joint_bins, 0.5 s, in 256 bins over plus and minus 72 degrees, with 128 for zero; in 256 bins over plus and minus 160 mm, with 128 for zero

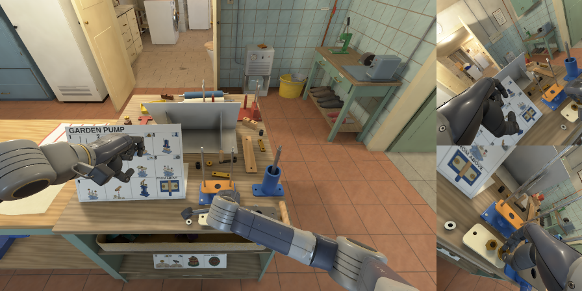R joints 19 40 -86 90 3 -85 65, 474 -26 61, 0 -15 -99, 100 0 0, 4, tips 16 36 124, 24 53 125, 6 57 125, -10 40 61, -21 40 55. L joints 82 99 -88 126 68 -37 44, 458 207 330, 25 -18 -95, -92 26 -29, 20, tips 17 -23 106, 17 -72 108, 6 -43 74, -10 -40 66, -21 -39 60. Torso joints 670. Base. Head 0 43. Camera 116 1 717, 73 0 -68, 0 -100 0

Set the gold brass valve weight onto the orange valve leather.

108 144 145 110 142 128 124 0 129 131 127 128 127 128 128 126 127 128 129 125 127 128 126 128 128 128 128 128 128 128 53 128 128 128 128 128 128 128 128 128 128 128 128 128 128 128 127 128 128 128 128 128
